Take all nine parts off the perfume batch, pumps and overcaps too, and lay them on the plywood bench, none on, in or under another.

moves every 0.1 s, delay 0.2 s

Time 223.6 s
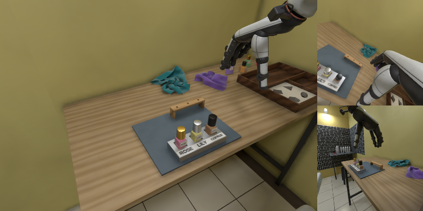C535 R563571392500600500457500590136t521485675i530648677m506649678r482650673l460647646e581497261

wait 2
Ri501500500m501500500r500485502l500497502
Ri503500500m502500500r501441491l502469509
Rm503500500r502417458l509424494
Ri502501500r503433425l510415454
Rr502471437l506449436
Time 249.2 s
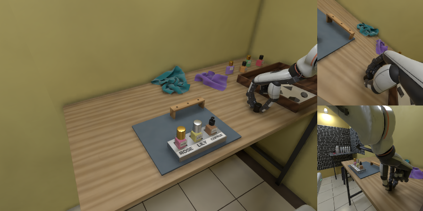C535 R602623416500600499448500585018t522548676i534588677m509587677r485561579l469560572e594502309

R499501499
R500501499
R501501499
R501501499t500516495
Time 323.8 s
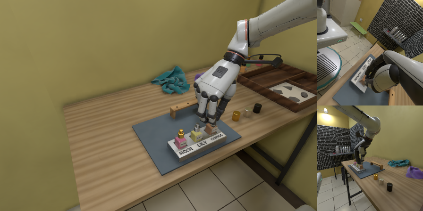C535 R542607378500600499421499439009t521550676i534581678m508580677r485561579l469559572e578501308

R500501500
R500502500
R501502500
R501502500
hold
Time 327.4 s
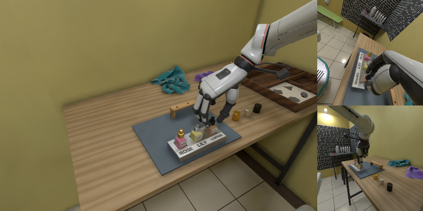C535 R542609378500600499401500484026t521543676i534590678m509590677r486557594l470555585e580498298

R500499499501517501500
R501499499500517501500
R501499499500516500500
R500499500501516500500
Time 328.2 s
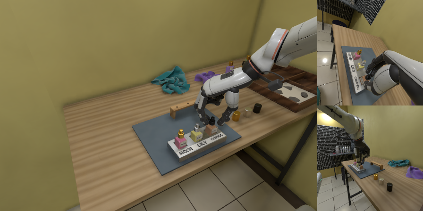C535 R542608378499600499406500535026t521543676i534590678m509590677r486557594l470555585e581496282

R500500499501516500500
R500499499500516500500
R500499499500516500500
R500499499501517499500
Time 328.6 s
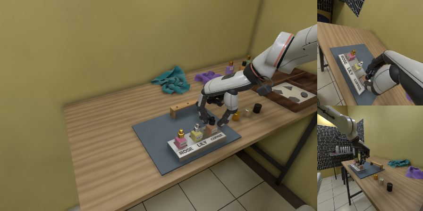C535 R542609378499600499418499558026t521543676i534590678m509590677r486557594l470555585e582495273

R500499498501517499500
R500499499500516499500
R500499500500516499500
R500500499501517500500
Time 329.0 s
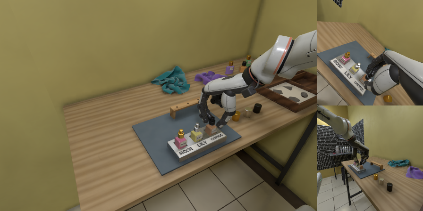C535 R542608377499600499436500577026t521543676i534590678m509590677r486557594l470555585e583496266

R500500499501516500500
R500499499500515500500
R500499500500515499500
R500500500500514499500
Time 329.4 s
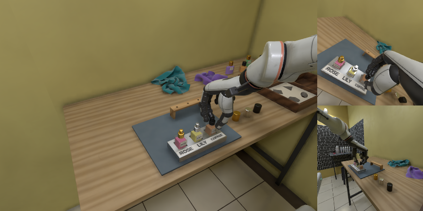C535 R542608377498600499457500590026t521543676i534590678m509590677r486557594l470555585e586497261

R500499500500514499500
R500499500500515500500
R500499500500516500500
R500500500500517499500
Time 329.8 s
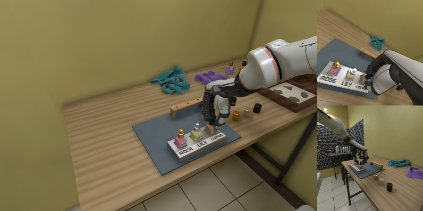C535 R542608377499600499478500597026t521543676i534590678m509590677r486557594l470555585e588497260

R500500500500517499500
R499500500500517499500
R500500500500517499500
R500500500500517500500
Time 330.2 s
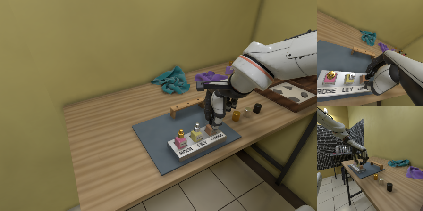C535 R542608377498600500503500600026t521543676i534590678m509590677r486557594l470555585e589497261

R501500500499517500500
R501500500499517499500
R500501500499517499500
R499501500500516500500
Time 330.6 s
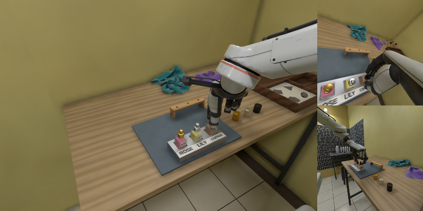C535 R542608378498600500528500596026t521543676i534590678m509590677r486557594l470555585e589496266

R499500500500516500500
R500500499499517499500
R500500499499517499500
R500500500499516500500
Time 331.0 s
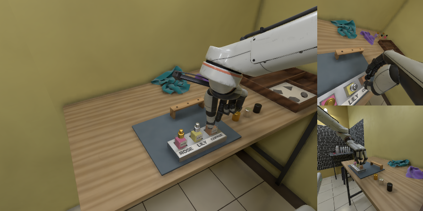C535 R542608378498600501552500586026t521543676i534590678m509590677r486557594l470555585e585496272

R500500500499517500500
R500501500499517500500
R500500500499517500500
R501500500499516500500
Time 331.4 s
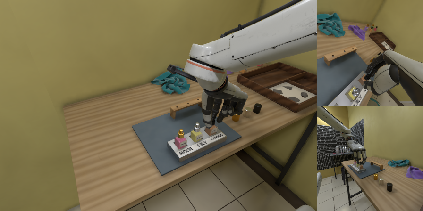C535 R541608378499600501572500569026t521543676i534590678m509590677r486557594l470555585e580495278

R501500500499516500500
R500500500499516500500
R500500500499516500500
R501501500500514500500
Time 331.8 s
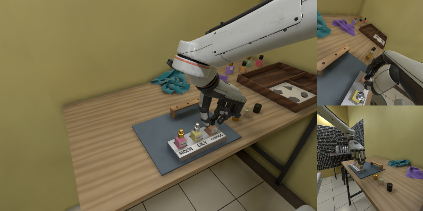C535 R542608378499600501587501549026t521543676i534590678m509590677r486557594l470555585e575496285

R501501500500510500500
R501500500499506500500
hold
hold
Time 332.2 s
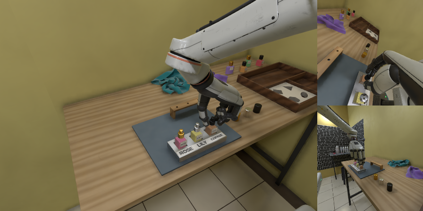C535 R541608378499600501595501531026t521543676i534590678m509590677r486557594l470555585e571497290

hold
Rt500504500i500495500m500496500
hold
Rt500504500i500495500m500496500
Rt500504500i500495500m500496500
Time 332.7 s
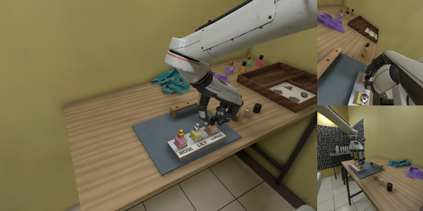C535 R542608378499600500595501531022t522545676i534588678m509588677r486557594l470555585e570497291

Ri500495500m500496500
Rt500499500i500499499m500496500
Ri499500499m500496500
Rm500496501
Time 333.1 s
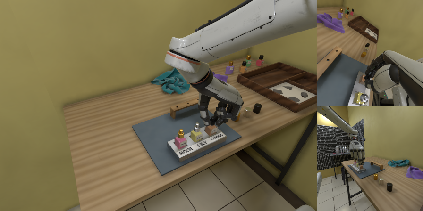C535 R542608378499600500595501531014t522547677i534584679m509583678r486557594l470555585e570497291

Rm500496500
Rm500495500
Rt500503499m500499499
Rt500508498i500497499m500498498r500500497l500501497
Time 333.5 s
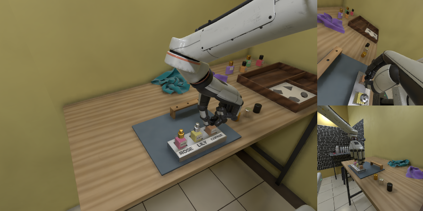C535 R542608378499600500595501531014t522546677i534584678m509578678r486557594l470555585e570497291

Rt500510498m500497498r500500496l501500496
Rt501510498i499496499m500496498r500500496l501501496
Rt501510497i499494498m499495498r500500496l501501496
Rt501511497r500500496l501501496
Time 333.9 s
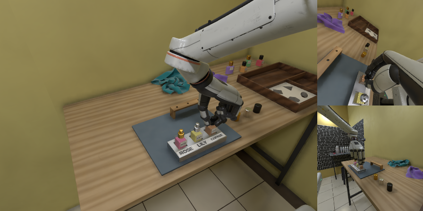C535 R542609378499600500595501531011t521548676i534584678m509578678r486557590l470556582e570497291

Rt501511497i499492498m499494498r500501496
Rm500495498r500501496l500501497
Rr500501496l500501497
R500499500500498500500
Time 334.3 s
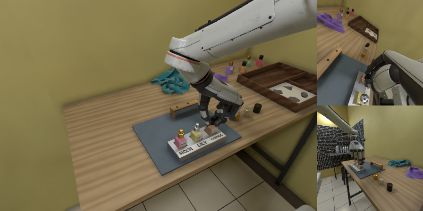C535 R542609378499600500595501531009t522549676i534584678m508576677r486557586l470557577e570497291

R500499500500495500500m500497499r499501497l500501497
R500499499500491500500
R501499499501487500500r499502498
R501499500501485500500t501512496i498492497m500496498l500501499
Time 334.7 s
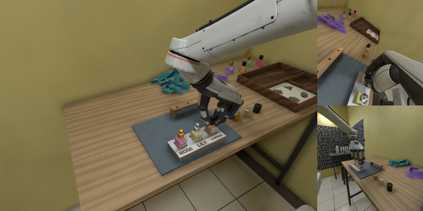C535 R541608378499600500593501536009t522549676i534584678m509576677r486558581l469558573e571497290

R501499499500484500500t501514496i498491497m500495498r500502499
R501499499500483500500t501516495i498490496m500495497r500502499
R501498500501483500500t501517495m499494497
R501498500501483501500
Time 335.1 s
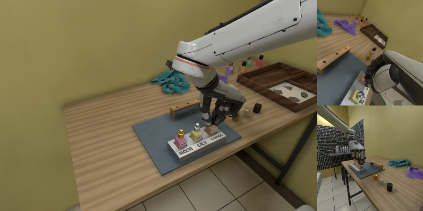C535 R541608378499600500583501556009t522549676i534584678m509576677r486560580l469560572e575496285

R501498499500484501500
R501499499500484500500
R501499500501483500500
R501499500501484501500t502515495i497488496m500495498
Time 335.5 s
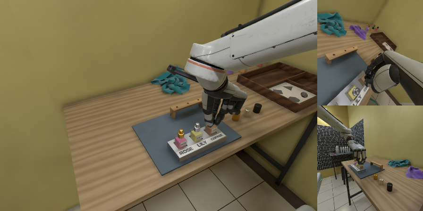C535 R541608378499600500566501575008t521550676i534584678m508575677r486561579l469560572e580495279

R501499500501484501500
R501498500500484500500
R501498500500483500500
R501498499501483501500
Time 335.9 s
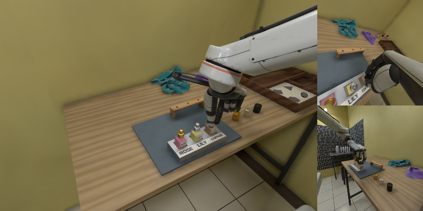C535 R541608378499600500544501590008t522550676i534584678m508574677r486561579l469560572e585496272

R501498499501484501500
R502499499500484501500
R502499500500483501500
R501499500500484501500m500497498
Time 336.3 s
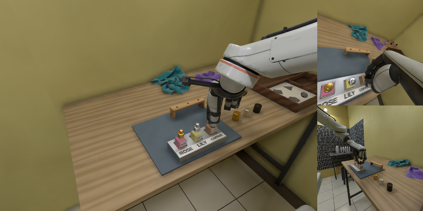C535 R542608378499600500520501598008t522550676i534584678m508574677r486561579l469560572e588496266

R501499500501484500500
R501499499501484500500
R501499499500484501500
R501499500500484501500
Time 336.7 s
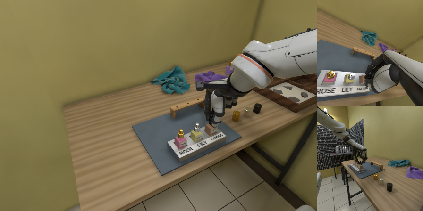C535 R542608378500600500495500600008t522550676i534584678m508575677r486561579l469560572e589497262

R501499501500485501500
R501499500500485501500
R501499500500486501500
R500499500499486500500
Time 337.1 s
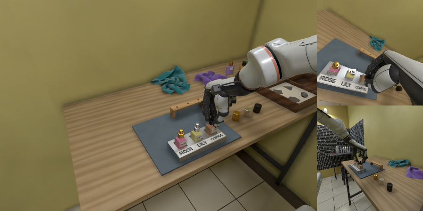C535 R542608378499600500471500596008t522550676i534584678m508575677r486561579l469560572e588497260

R500499500499485500500
R500500499500484501500
R500500499500483501500
R500499499499483501500
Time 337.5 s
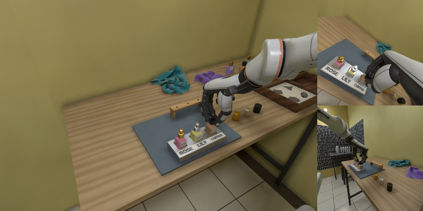C535 R542607378500600500450500587008t522550676i534584678m508575677r486561579l469560572e586497261

R500499500499483501500t501515495i497487496m500497499
R500500500499484501500
R500500500499484501500
R500500499499483501500
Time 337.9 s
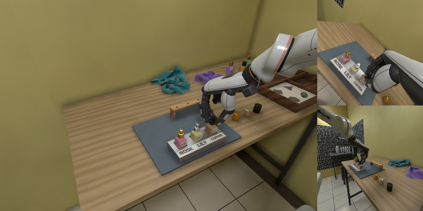C535 R542607378500600500430500571008t521550676i533584678m508575677r486561579l469560572e583496265

R500499500499483501500
R500499500499483500500
R501499500500483500500
R501500500500484500500
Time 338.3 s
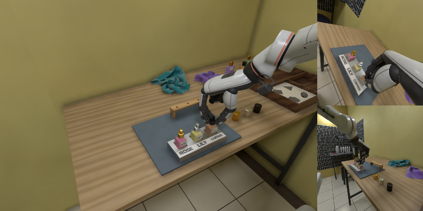C535 R542607378499600500414499551008t521550676i533584678m508575677r486561579l469560572e582496272

R501499500499484500500
R500499500499483500500
R500499500499484500500
R501500500499484500500
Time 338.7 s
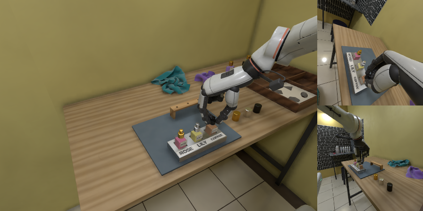C535 R542607378499600500404499528008t521550676i533584678m508575677r486561579l469560572e581495280

R501500500499483500500i498486495m501498499
R500500499499483500500
R500499500499484500500
R500499500499484500500
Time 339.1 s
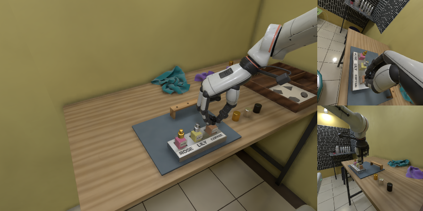C535 R542607378499600500400499502008t521550676i534584678m509575677r486561579l469560572e581496289

R500500500499483500500
R501500499499483499500
R501499499500484499500
R500499500500484500500
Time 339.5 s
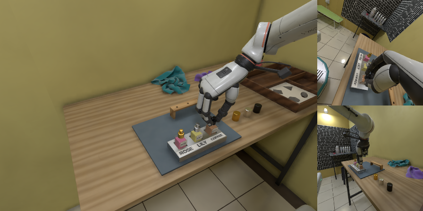C535 R542607378499600500403499477008t521550676i534584678m509576677r486561579l469560572e580498297

R500499500499483500500
R500499500499483500500
R500499500499486500500
R501500500499490499500
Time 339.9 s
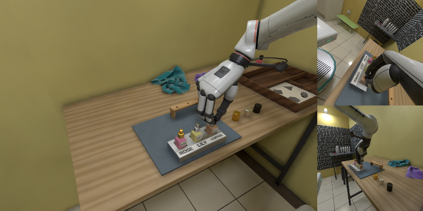C535 R542607378499600500412499453008t521550676i534584678m509576677r486561579l469560572e579499303

R501500499499495499500
R500499499500498500500t501512496i497488495m500499500
Rt501510497i498490496
hold
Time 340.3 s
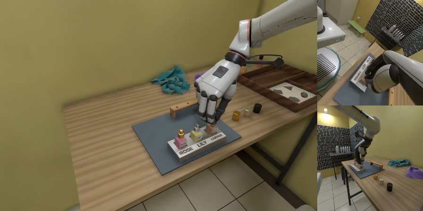C535 R542607378499600500418499442008t521550676i534584678m509576677r486561579l469560572e578501308

hold
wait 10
R501501499
R500503499
R500502499
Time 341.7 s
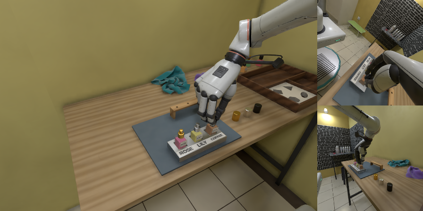C535 R542607378499600500419499442009t521549676i534584678m509576677r486561579l469560572e578501308

hold
hold
Rt501506498i499495498m500500501
Rt499500500i500499500m500499500
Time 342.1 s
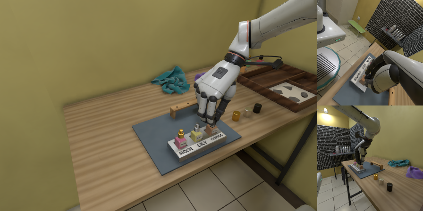C535 R542608378499600500419499442009t521549676i534584678m509576678r486561579l469560572e578501308

Rt500499500i500501500m500501500
Rt500499500i500501500m500502500
R501500499t500498500i500502500m500503500
Rt500497500i500503500m500504500
Rt500494500i499507500m500513500r500497504l501498504
Rt500496500i499505500m500516500r500496505l500498504
Ri500502500m500511500r500498508l501497508
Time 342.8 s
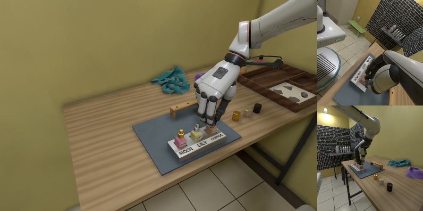C535 R542608378499600500419499442015t521546676i534587678m509579677r486561579l469560572e578501308

Ri500499500m500502500r500499505l500499505
Rr500500504l500500504
Rr500500503l501500502
Rr500500503l501500502
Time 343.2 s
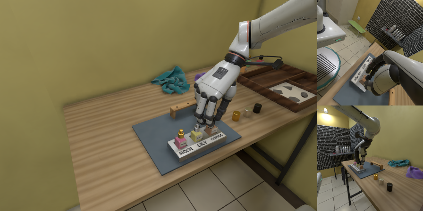C535 R542608378499600500419499442028t521542676i534591678m509593677r486558588l469556580e578501308

Rr500500503l501500502
Rm500500501r500500503l500500502
R500499499500502500500
R500499500500505500500l501499501
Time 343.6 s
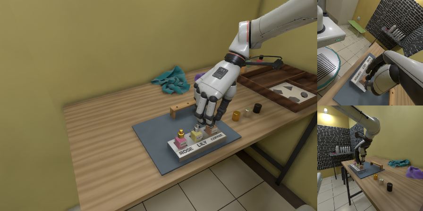C535 R542608378499600500419499442028t521542676i534591678m509591677r486557592l469556583e578501308

R501499500500509500500l501499501
R501499499500514500500
R501499499500516500500
R500499499500517500500
